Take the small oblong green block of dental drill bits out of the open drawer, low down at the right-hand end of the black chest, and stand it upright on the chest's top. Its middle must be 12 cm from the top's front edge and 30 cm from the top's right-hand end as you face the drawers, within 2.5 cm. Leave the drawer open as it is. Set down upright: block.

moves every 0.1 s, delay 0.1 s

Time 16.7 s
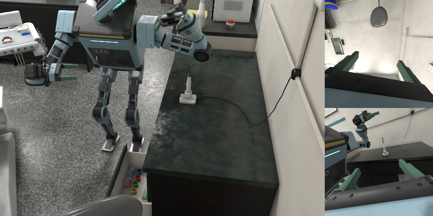C535 R391698608599507514514499401110e323738663 L507641615472506404592473471110e562703679

hold
R500497500e497495500 L500497500
R500489501e492485501 L500490501e498492495
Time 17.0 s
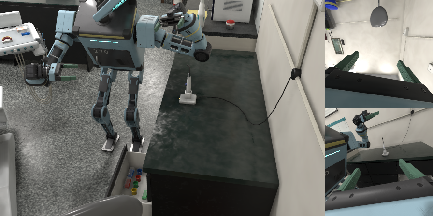C535 R391698608599507514514499401110e323738663 L507641615472506404592473471110e562703680

R500481501e490476502 L500481502e498485493
R500476500499500500500e491471501 L500476501499500500500e499479494
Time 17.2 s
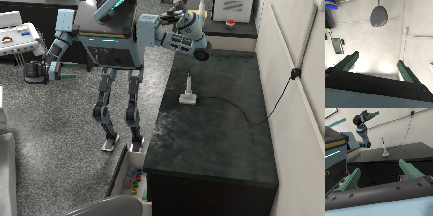C535 R391694609599507514514499401110e322735663 L507638615472506404592474471110e562701679

R500475500e493472500 L500475500e500477496
R500478499e495475501 L500478499e499478496
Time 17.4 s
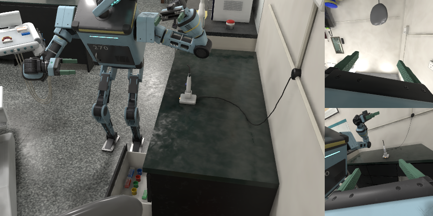C535 R391688609599507514514498401110e320729664 L507632615472505404592473472110e561697677

R499483499e496477503 L500483499e498483496
R500491500501500500500e496482505 L500491499501500500500e496492496
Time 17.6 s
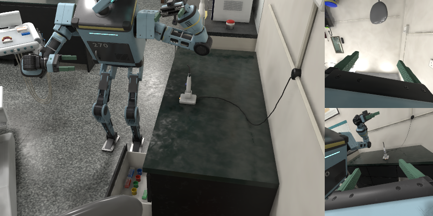C535 R391684609599507514514498401110e319723664 L507627615472505404592473472110e561692677

R500499500 L499498499e497497496
hold
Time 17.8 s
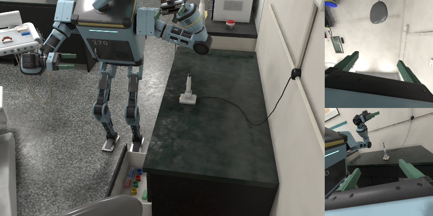C535 R391682609599507514514499401110e318719664 L507626615472506404592473471110e560690676

hold
hold
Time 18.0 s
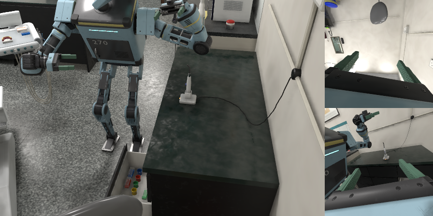C535 R391683608599507514514499401110e318719665 L507626615472507404592473471110e560690675

hold
L489503497500508501500
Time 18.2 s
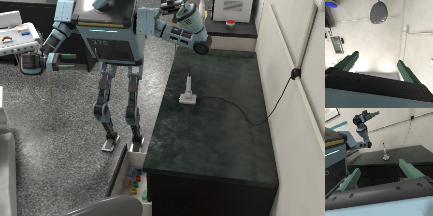C535 R391683609599507514514499401110e318719665 L507626615472506404592473471110e560690675

L477506494500517502500
L468510493500522503500
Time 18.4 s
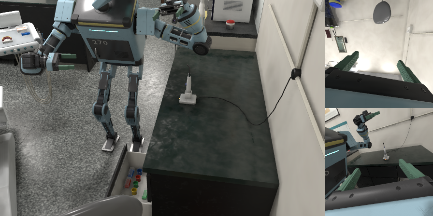C535 R391683609599507514514499401110e318719665 L503627614464506407590474464110e560691675

L462512494499525505500
L457515497499526506500
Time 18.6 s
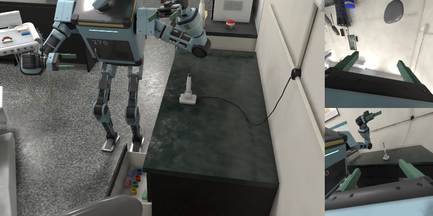C535 R391683609599507514514499401110e318719665 L496630612448505414583476449110e559694674

L455518499500526508500
L451521502501526509500
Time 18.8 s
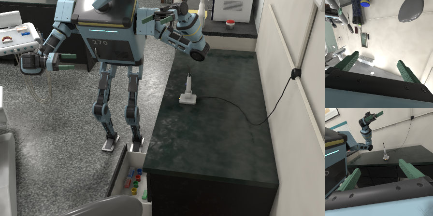C535 R391683609599507514514499401110e318719665 L486633612433501426572480434110e556699672

L447524505501526509492
L445527509502525509500
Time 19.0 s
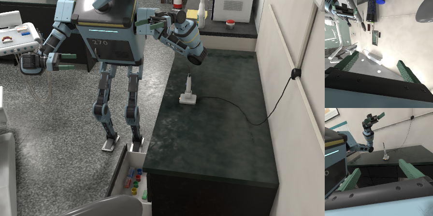C535 R391683609599507514514499401110e318719665 L475638612420497441559485421110e553704670

L444529512505524509488
L443528512507524509500e469529481
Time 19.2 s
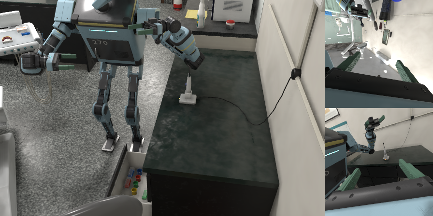C535 R391683609599507514514499401110e318719665 L463644614410492456544491411096e549710667

L444528509508523508493e463529477
L449527495511522506500e459524473
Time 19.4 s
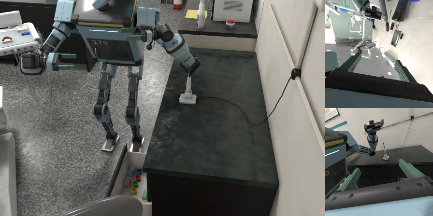C535 R391683609599507514514499401110e318719665 L451650616405488472528499404089e542716663

L455526479514520504493e456518471
L464525464516517503500e457512472
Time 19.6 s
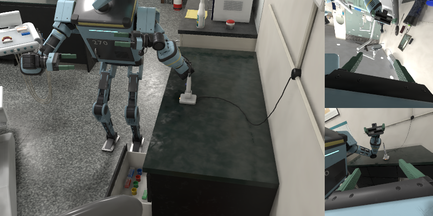C535 R391683609599507514514499401110e318719665 L440656613402485486513508401082e533722657

L473524454518514503493e460507474
L483522448519511504500e463502476
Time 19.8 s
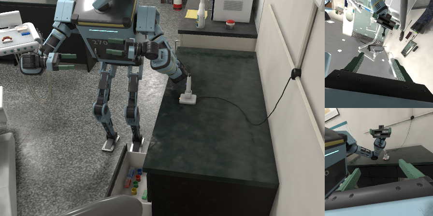C535 R391683609599507514514499401110e318719665 L433661604401484496500521402075e524724651

L489521445520510505494e465499478
L495521446521509507500e467499482
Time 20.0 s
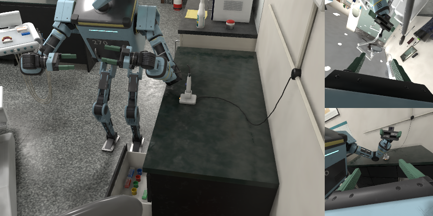C535 R391683609599507514514499401110e318719665 L430666592402480502491535407069e515725645

L499521449522507510493
L502521455522505513500
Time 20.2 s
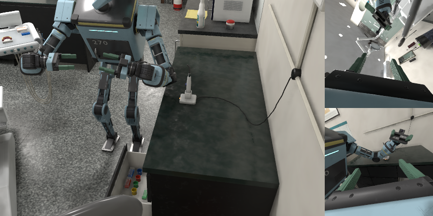C535 R391683608599507514514499401110e318719665 L430671580404473505482549415062e508725641

L505521461521504515493
L507522466521502516500
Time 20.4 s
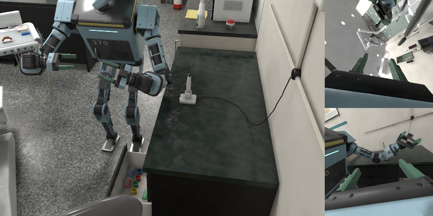C535 R391683608599507514514499401110e318719665 L431676571408462503473559424055e501725639

L508524470521500517493
L509526474520499517500
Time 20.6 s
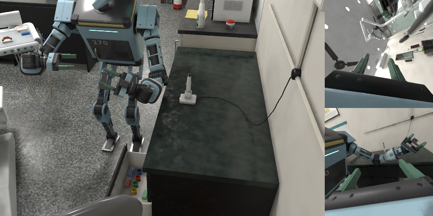C535 R391683608599507514514499401110e318719665 L432681564413450498463566435048e496726638

L510528475520498517497
L510530476520497517500
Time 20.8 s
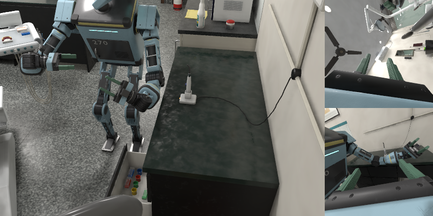C535 R391683609599507514514499401110e318719665 L435687558421440489455570445045e491729640

L511531478520496517500
L512532479521494517500
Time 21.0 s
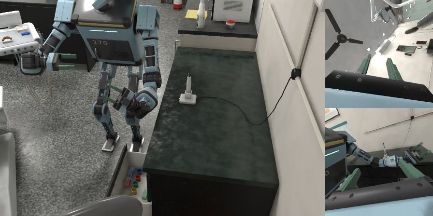C535 R391683608599507514514499401110e318719665 L437693553430432478446571454045e487731642

L512533480521494516500
L512535481521493515500
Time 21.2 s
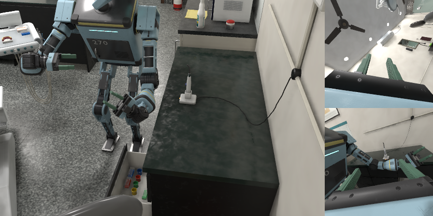C535 R391683609599507514514499401110e318719665 L440701549440429464439570463045e483734645

L513536481521493515500
L513537482521492515500
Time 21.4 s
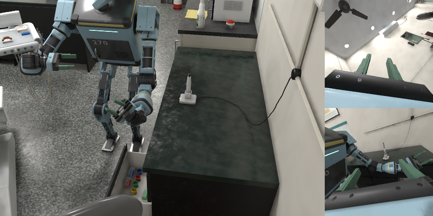C535 R391683609599507514514499401110e318719665 L442709545451429450433568471045e479736648

L514538482522492514500
L514537483522492513500
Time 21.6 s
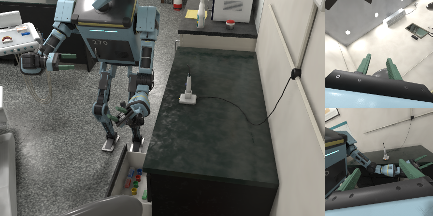C535 R391683609599507514514499401110e318719665 L445717541462433436427564477045e475738651

L513537483523492513500
L512536484523492512500
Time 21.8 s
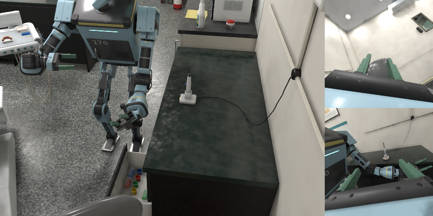C535 R391683609599507514514499401110e318719665 L449726537472442424421560483045e472739653

L513534485523492511500
L513533486523492511500
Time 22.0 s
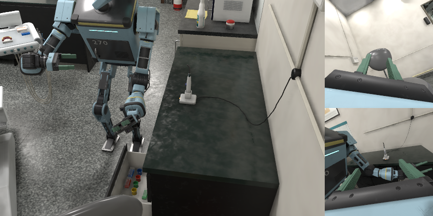C535 R391683609599507514514499401110e318719665 L451734534482454413417555488045e469740656

L512532487524492511500
L512532489524493510500
